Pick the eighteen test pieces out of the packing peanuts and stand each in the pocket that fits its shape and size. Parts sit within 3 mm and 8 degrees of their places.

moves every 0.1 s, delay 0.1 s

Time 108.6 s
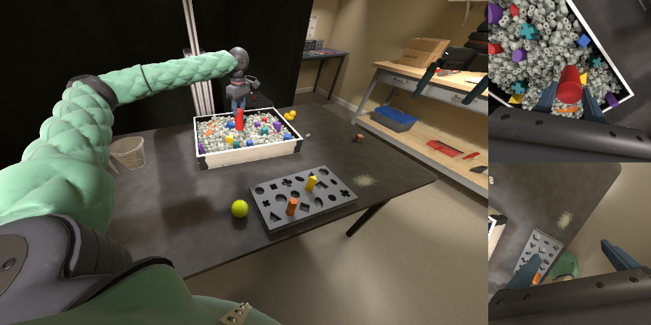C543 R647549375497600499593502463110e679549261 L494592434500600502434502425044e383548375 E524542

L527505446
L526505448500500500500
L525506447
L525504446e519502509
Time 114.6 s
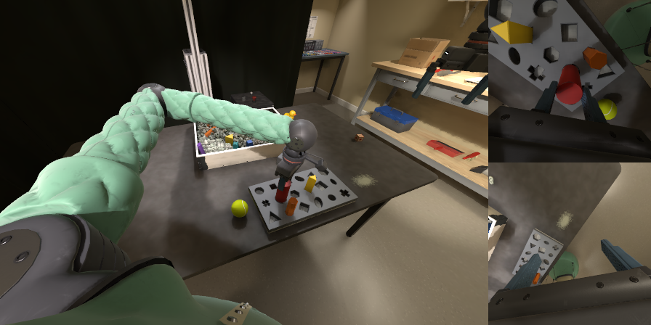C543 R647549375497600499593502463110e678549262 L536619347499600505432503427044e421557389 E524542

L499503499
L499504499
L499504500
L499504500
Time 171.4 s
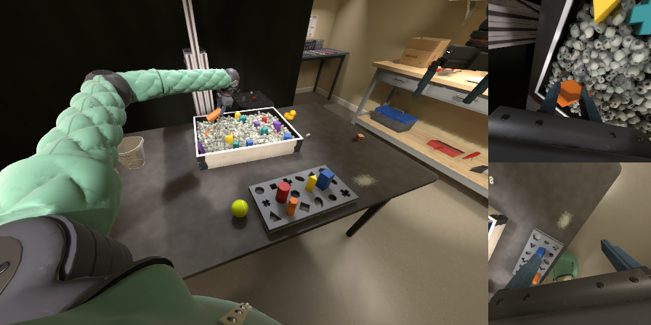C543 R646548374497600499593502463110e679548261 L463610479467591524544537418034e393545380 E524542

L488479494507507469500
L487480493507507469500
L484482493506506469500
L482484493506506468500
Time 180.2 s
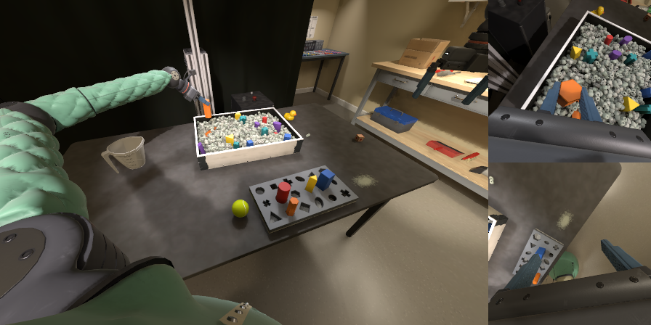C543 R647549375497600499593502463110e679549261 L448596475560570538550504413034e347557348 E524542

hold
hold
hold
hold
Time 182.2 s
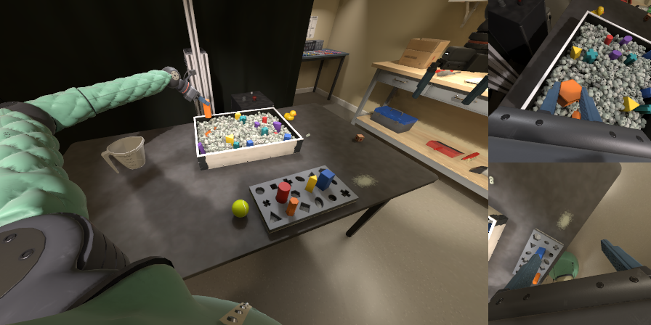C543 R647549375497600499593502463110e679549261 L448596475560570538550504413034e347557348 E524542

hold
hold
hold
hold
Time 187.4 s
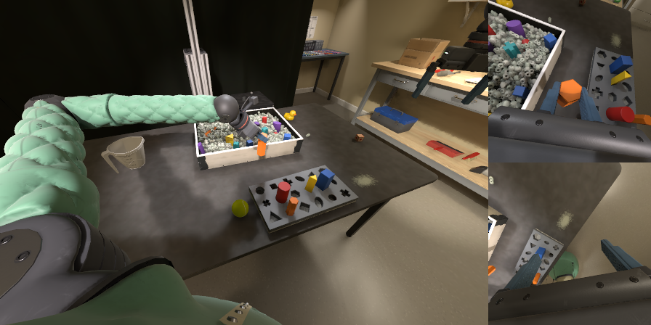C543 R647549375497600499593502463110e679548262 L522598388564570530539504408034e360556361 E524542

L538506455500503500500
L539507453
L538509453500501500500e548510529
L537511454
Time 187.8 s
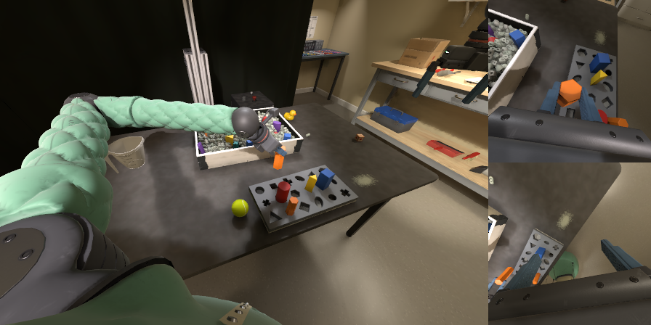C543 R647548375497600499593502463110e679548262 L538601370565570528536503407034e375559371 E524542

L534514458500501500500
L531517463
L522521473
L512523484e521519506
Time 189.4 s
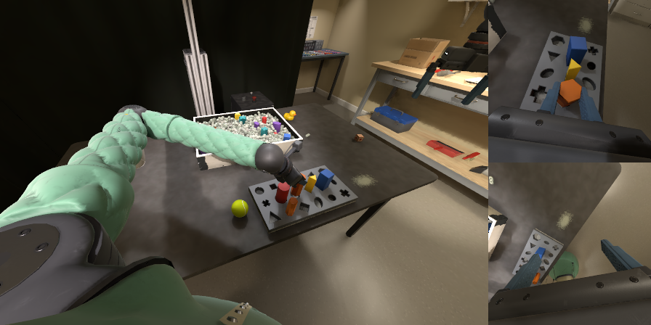C543 R647549375497600499593502463110e678549262 L553618351566570527535503406034e400573382 E524542

hold
hold
hold
hold
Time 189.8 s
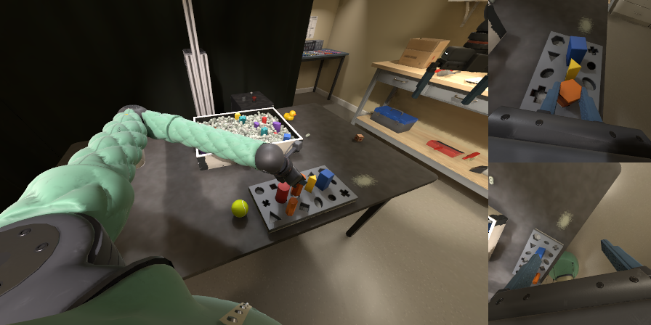C543 R647549375497600499593502463110e678549262 L553618351566570527535503406034e400573382 E524542

hold
hold
hold
hold
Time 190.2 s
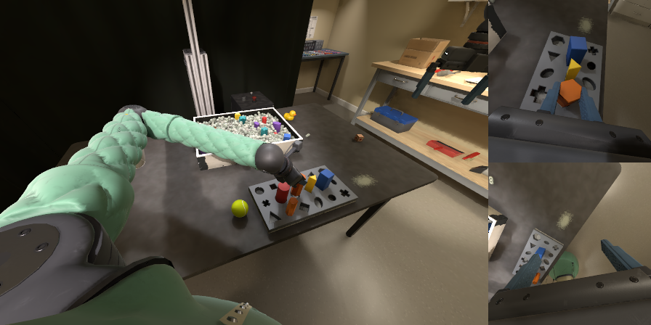C543 R647549375497600499593502463110e678549262 L553618351566570527535503406034e400573382 E524542

hold
hold
hold
hold
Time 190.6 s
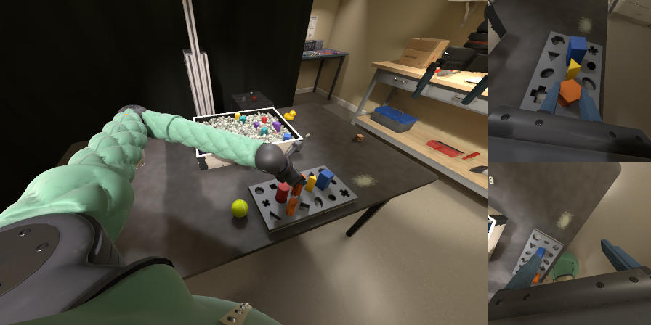C543 R647549375497600499593502463110e678549262 L553618351566570527535503406034e400573382 E524542

hold
hold
hold
hold
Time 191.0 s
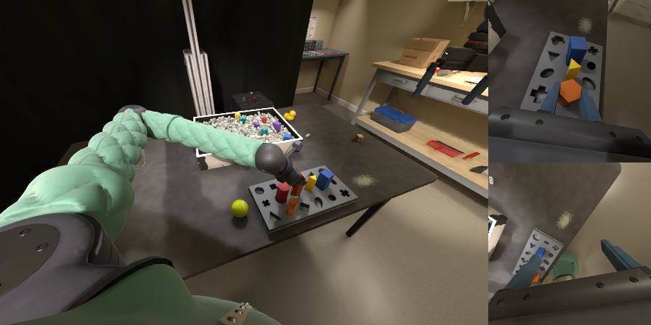C543 R647549375497600499593502463110e678549262 L553618351566570527535503406034e400573382 E524542

hold
hold
hold
hold
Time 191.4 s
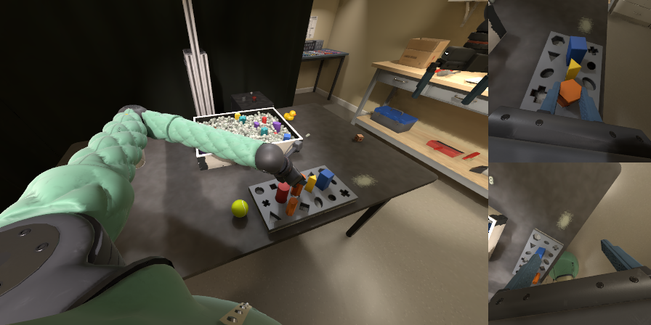C543 R647549375497600499593502463110e678549262 L553618351566570527535503406034e400573382 E524542

hold
L499499499500501500500
L500501499
L500503500500501499500
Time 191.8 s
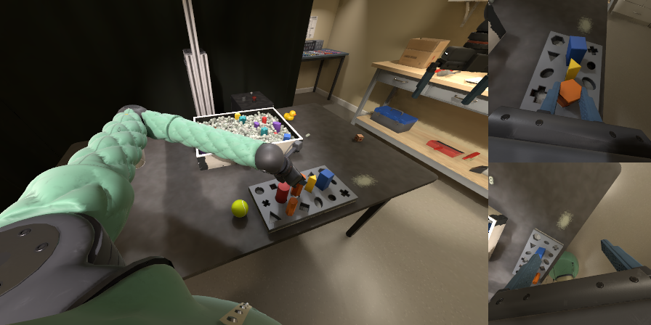C543 R647549375497600499593502463110e678549262 L553619351566570527534503406034e400573382 E524542

L500504499
L499504499
L499504499
L500504499
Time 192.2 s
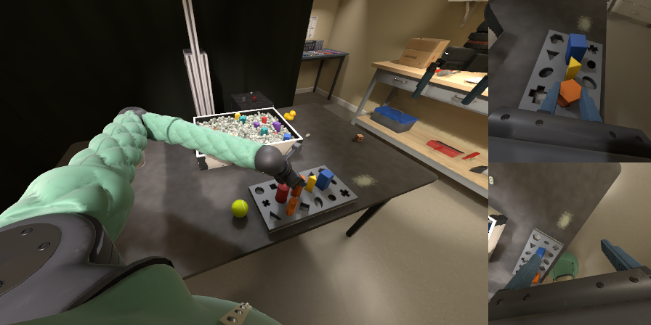C543 R647549375497600499593502463110e678549262 L554621351567570526534503406034e400575382 E524542

L500503499
L500503499
L499504499
L499504499
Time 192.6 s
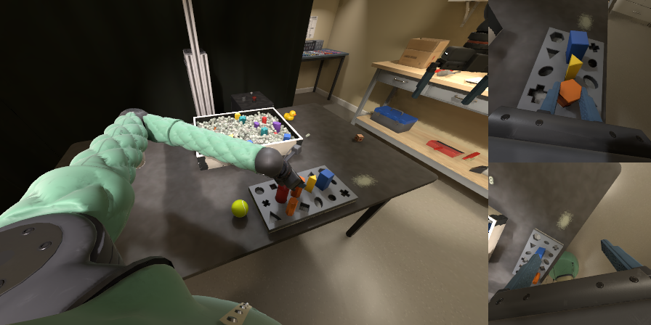C543 R647549375497600499593502463110e678549262 L554623351566570526534503406034e400576382 E524542

L500504499
L500504499
L499504499
L499503499
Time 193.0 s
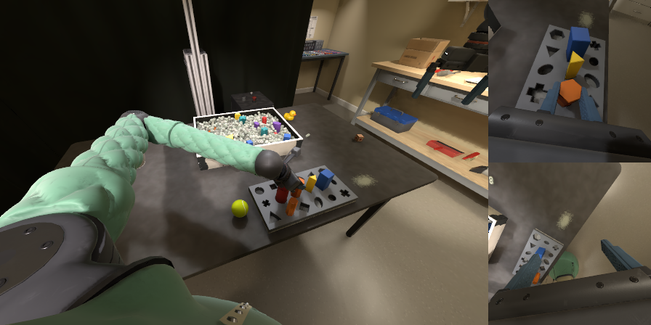C543 R647549375497600499593502463110e678549262 L554625351566570526534503406034e400578381 E524542

L499501499500500500514
L500499499500500500508
L500499499
hold
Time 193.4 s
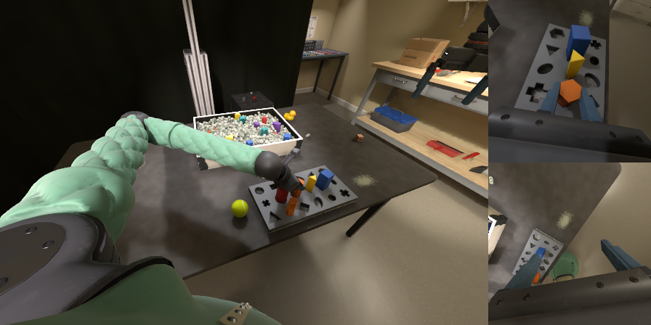C543 R647549375497600499593502463110e678549262 L554626351566570526534503406042e400578381 E524542

L499499499
hold
hold
hold
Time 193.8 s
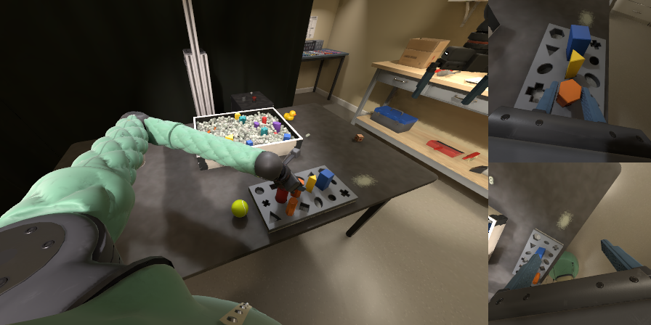C543 R647549375497600499593502463110e678549262 L554626351566570526534503406042e400579381 E524542

hold
hold
hold
hold
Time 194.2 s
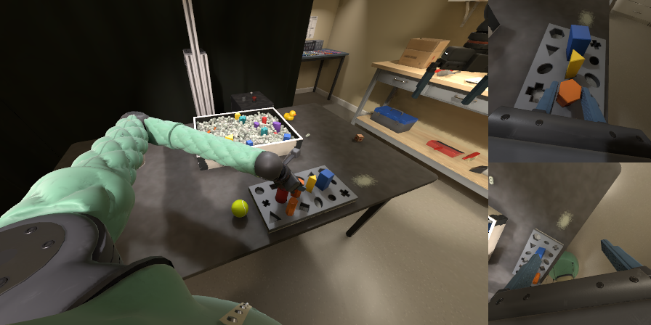C543 R647549375497600499593502463110e678549262 L554626351566570526534503406042e400579381 E524542

hold
hold
hold
hold
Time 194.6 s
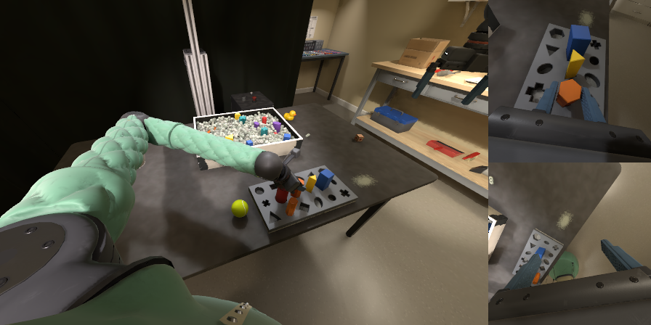C543 R647549375497600499593502463110e678549262 L554626351566570526534503406042e400579381 E524542

hold
hold
hold
hold
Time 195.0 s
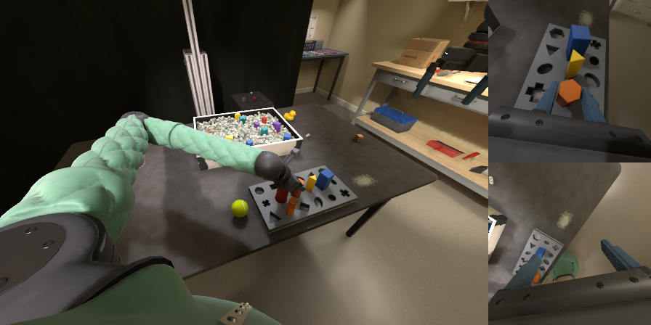C543 R647549375497600499593502463110e678549262 L554626351566570526534503406042e400579381 E524542

hold
hold
hold
hold
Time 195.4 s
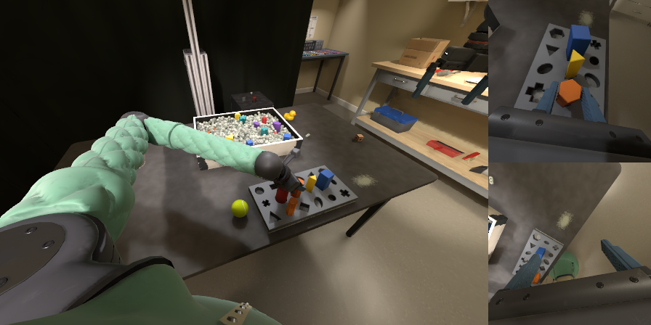C543 R647549375497600499593502463110e678549262 L554626351566570526534503406042e400579381 E524542

hold
hold
hold
hold
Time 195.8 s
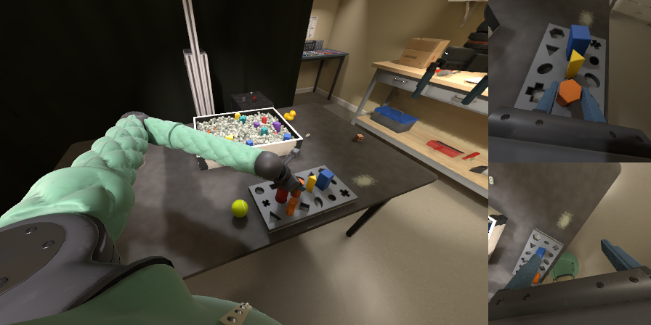C543 R647549375497600499593502463110e678549262 L554626351566570526534503406042e400579381 E524542

hold
hold
hold
hold
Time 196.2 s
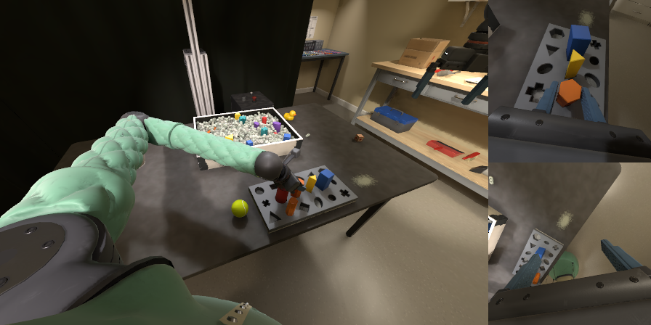C543 R647549375497600499593502463110e678549262 L554626351566570526534503406042e400579381 E524542

hold
hold
hold
hold
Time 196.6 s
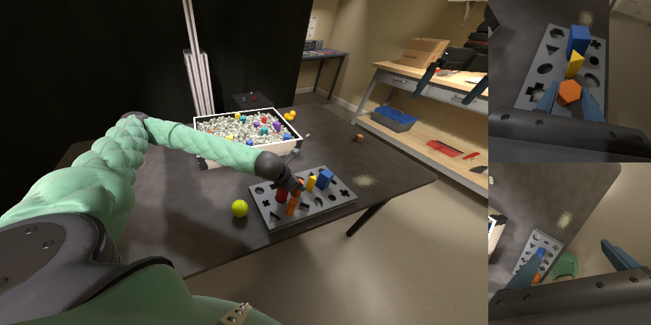C543 R647549375497600499593502463110e678549262 L554626351566570526534503406042e400579381 E524542

hold
hold
hold
hold
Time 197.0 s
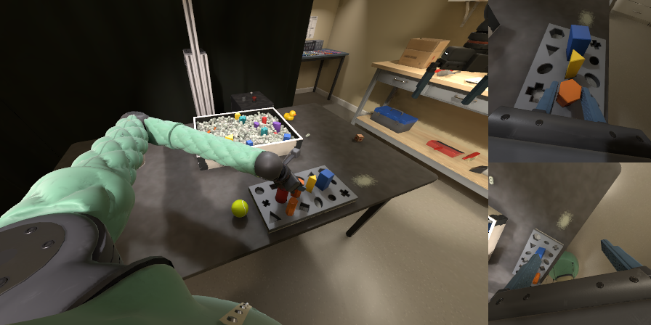C543 R647549375497600499593502463110e678549262 L554626351566570526534503406042e400579381 E524542

hold
hold
hold
hold
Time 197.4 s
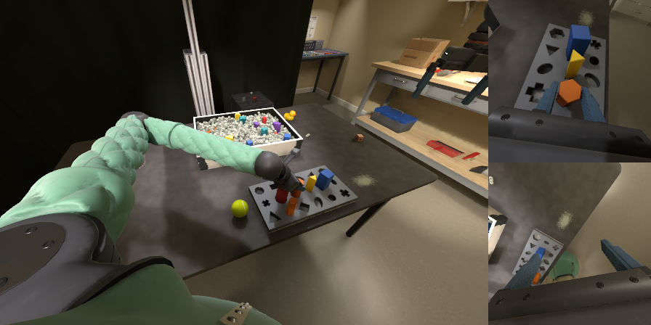C543 R647549375497600499593502463110e678549262 L554626351566570526534503406042e400579381 E524542

hold
hold
hold
hold
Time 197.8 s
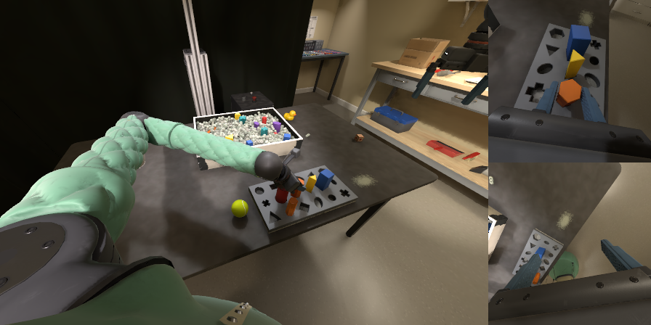C543 R647549375497600499593502463110e678549262 L554626351566570526534503406042e400579381 E524542

hold
hold
hold
hold
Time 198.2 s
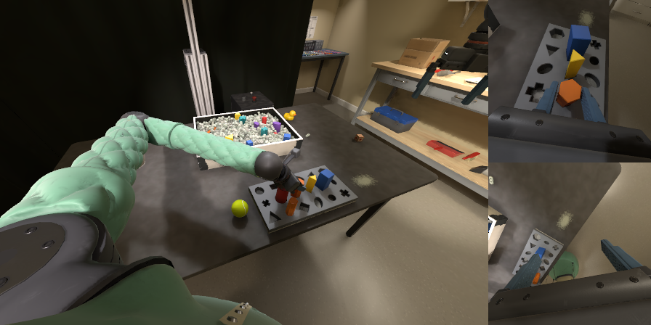C543 R647549375497600499593502463110e678549262 L554626351566570526534503406042e400579381 E524542

hold
hold
hold
hold
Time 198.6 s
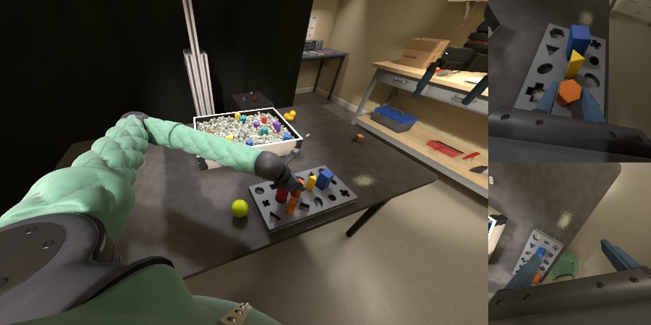C543 R647549375497600499593502463110e678549262 L554626351566570526534503406042e400579381 E524542

hold
hold
hold
hold
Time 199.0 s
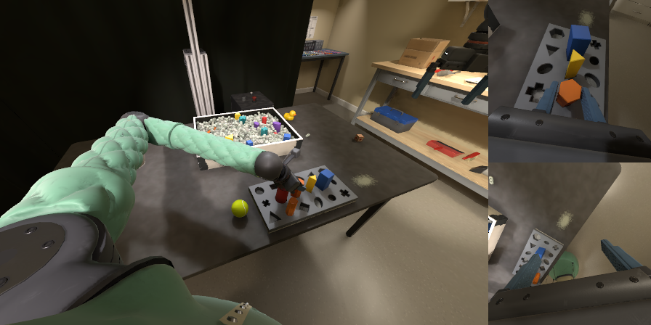C543 R647549375497600499593502463110e678549262 L554626351566570526534503406042e400579381 E524542

hold
hold
hold
hold
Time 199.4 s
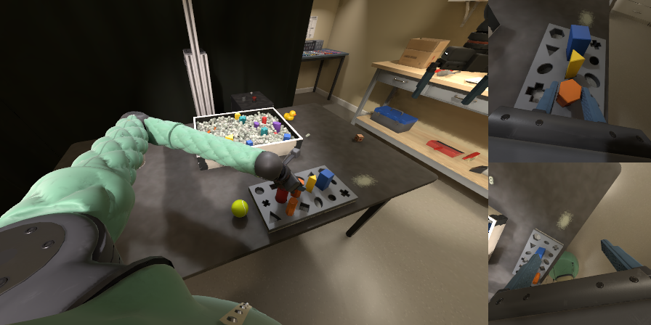C543 R647549375497600499593502463110e678549262 L554626351566570526534503406042e400579381 E524542

hold
hold
hold
hold
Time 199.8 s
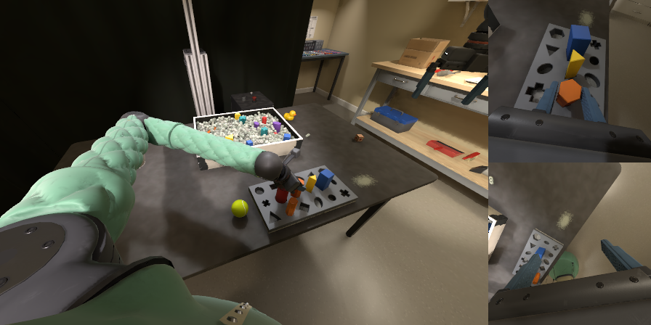C543 R647549375497600499593502463110e678549262 L554626351566570526534503406042e400579381 E524542

hold
hold
hold
hold
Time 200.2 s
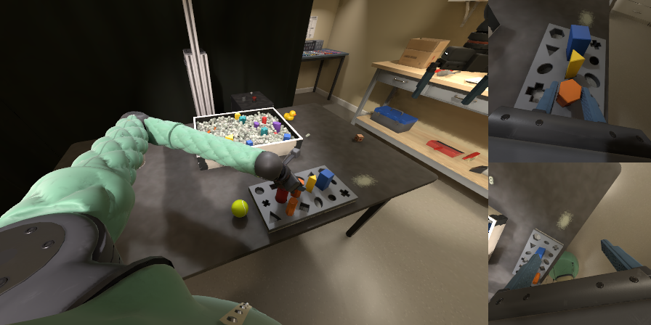C543 R647549375497600499593502463110e678549262 L554626351566570526534503406042e400579381 E524542

hold
L499491499e503491502
L499481499e502486503
L497465502e498477503
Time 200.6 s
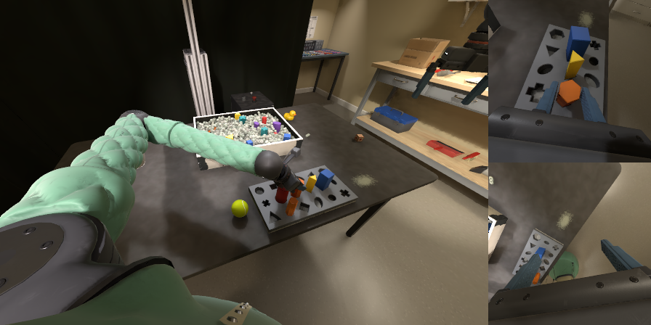C543 R647549375497600499593502463110e678549261 L554624351567570526534503406042e400577381 E524542

L493456507499500501540
L484461520499500501540
L475474532498500502540
L467488540497499503540e460481483
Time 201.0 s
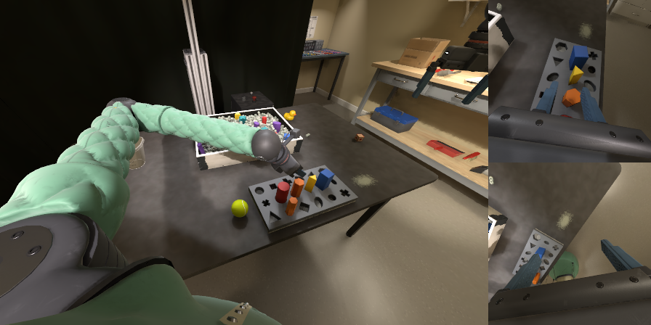C543 R647549375497600499593503463110e678548262 L549609357566571526534503406042e395566381 E524542

L464495543495498504540e462483482
L464500543494497506540e469487483
L464500545493496508527
L465500542492495509500
